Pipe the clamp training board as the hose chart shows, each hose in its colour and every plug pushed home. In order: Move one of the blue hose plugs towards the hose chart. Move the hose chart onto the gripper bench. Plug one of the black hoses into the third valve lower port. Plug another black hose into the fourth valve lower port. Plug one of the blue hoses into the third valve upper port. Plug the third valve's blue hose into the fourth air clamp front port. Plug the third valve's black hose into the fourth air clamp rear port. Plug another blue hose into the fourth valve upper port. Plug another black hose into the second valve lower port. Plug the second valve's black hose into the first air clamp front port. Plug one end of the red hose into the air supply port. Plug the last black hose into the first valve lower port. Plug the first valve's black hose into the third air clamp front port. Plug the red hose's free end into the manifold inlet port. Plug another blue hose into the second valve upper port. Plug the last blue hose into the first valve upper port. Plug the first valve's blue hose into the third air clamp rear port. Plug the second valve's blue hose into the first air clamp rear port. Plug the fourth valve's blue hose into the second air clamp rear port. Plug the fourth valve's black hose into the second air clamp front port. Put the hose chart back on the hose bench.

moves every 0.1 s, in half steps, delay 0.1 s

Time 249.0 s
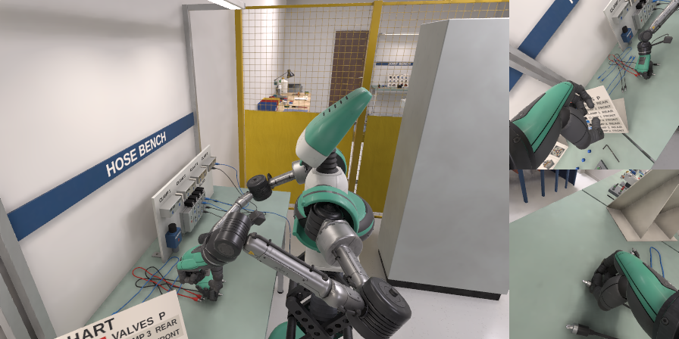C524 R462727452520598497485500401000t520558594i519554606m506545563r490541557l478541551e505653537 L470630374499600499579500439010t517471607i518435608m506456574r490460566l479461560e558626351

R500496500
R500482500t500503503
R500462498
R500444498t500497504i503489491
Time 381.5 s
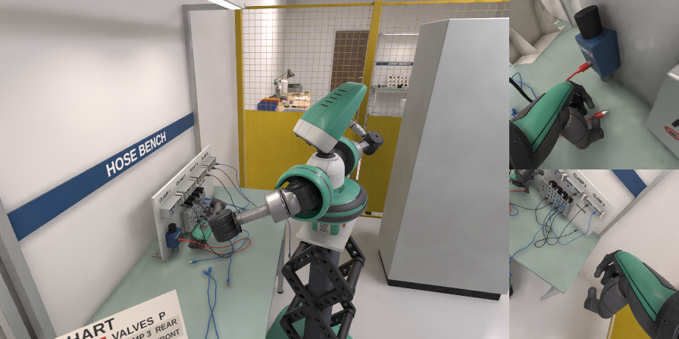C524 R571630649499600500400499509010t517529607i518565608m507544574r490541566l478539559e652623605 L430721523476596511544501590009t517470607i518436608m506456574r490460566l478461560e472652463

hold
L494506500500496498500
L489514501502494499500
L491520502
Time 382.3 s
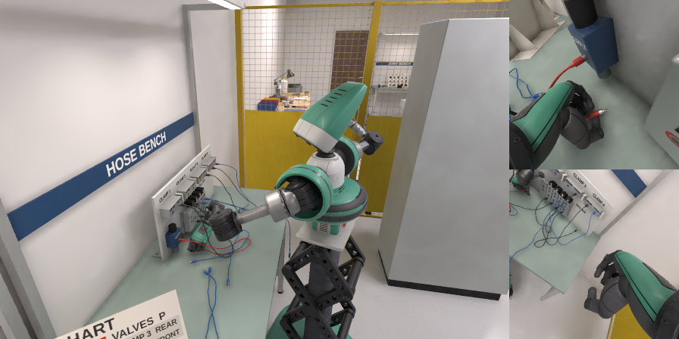C524 R571630649499600500400499509010t517529607i518565608m507544574r490541566l478539559e652623605 L428726523476596512541499591009t517470607i518436608m506456574r490460566l478461560e472653465

hold
L500502500
Lt500497500i500503500
Lt500495500i500505500
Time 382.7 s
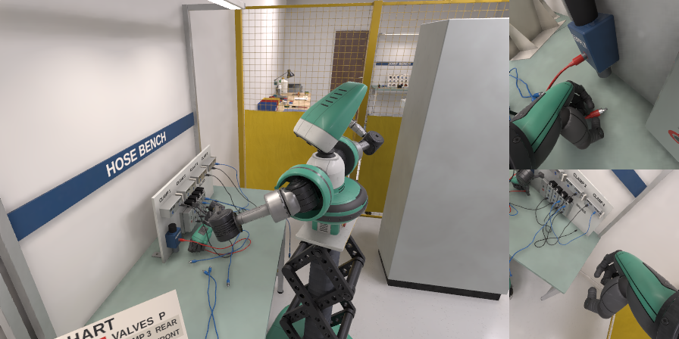C524 R571630649499600500400499509010t517529607i518565608m507544574r490541566l478539559e652623605 L429726523476596512541499591008t518469606i518437608m506456574r490460566l478461560e472653465

Li500505500
Li501505500
L500500500t500499500i501505500
L500492500t500496497i501506497m500500499r500500499l501500499
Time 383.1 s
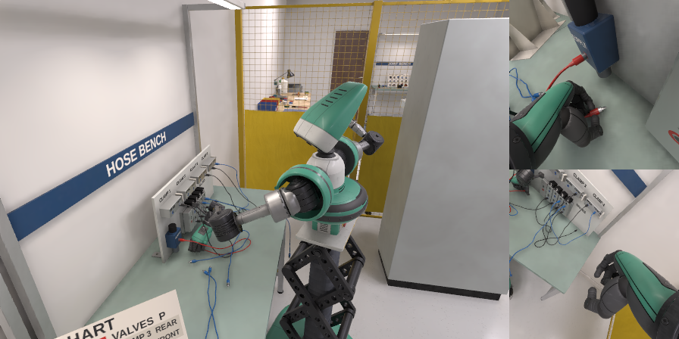C524 R571630649499600500400499509010t517529607i518565608m507544574r490541566l478539559e652623605 L429726523476596512541500591002t518466607i519442608m506456574r490460566l478461560e472653465

L503482505t501488492i502512491m500500497r500500497l501500497
L514464526t502485490i503514489
L529450549t502488494i503512493m500500497r500500497l501500497
L538436568t501491496i502509496m500500497r500500497l501499497
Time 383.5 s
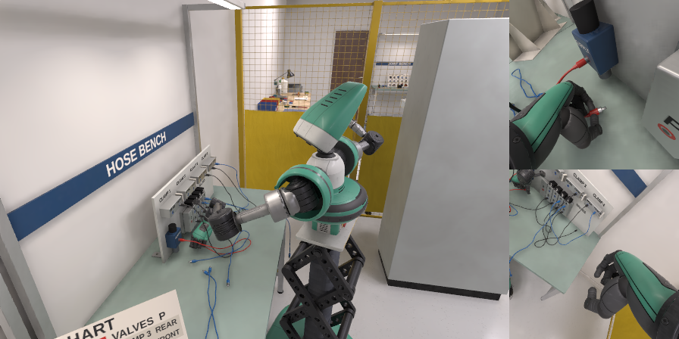C524 R571630649499600500400499509010t517529607i518565608m507544574r490541566l478539559e652623605 L431720528476596512542499591000t518464605i519443606m506456571r490460563l479461557e472652467

L541434566t501493497i502508497m500500497r500500497
L528456544m500500497r500500497l500500498e497486534
L510482517t501490495i501511494m500500497r500500497l500500498
Lt501491495i500510495m500500497l500500498
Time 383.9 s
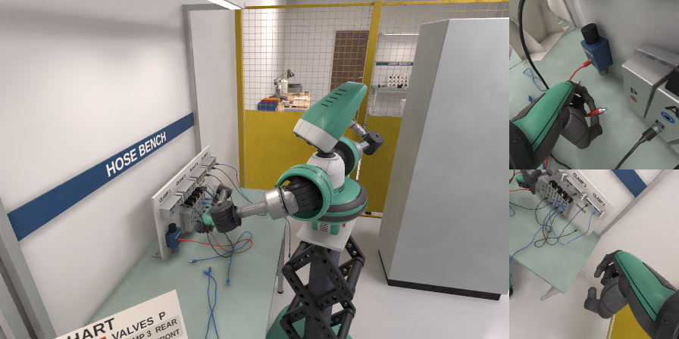C524 R571631649499600500400499509010t517529607i518565608m507544574r490541566l478539559e652623605 L437711537476596511542500591000t518465606i519444607m506456567r490460559l479461554e472650474

Lt501492496i501508496m500500497r500499498l500499498
Lm500500497r500499498
Lm500499498l500499499
hold
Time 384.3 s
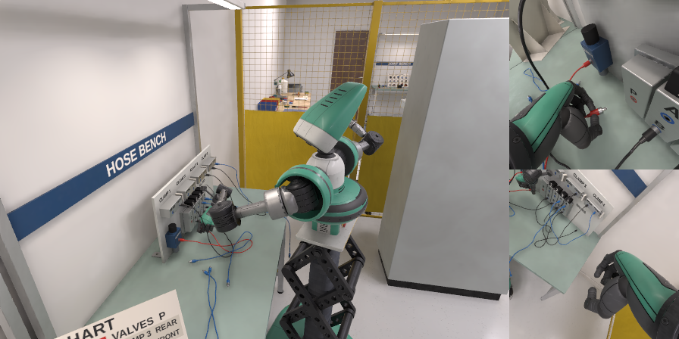C524 R571630649499600500400499509010t517529607i518565608m507544574r490541566l478539559e652623605 L437711537476596512541499591000t518465606i519444608m506456563r490459557l479459552e471650474

L501498502502498500500r499499499l500499499
L502496507505494503500
L503492513513490507500
L504492517519484513500r500498499
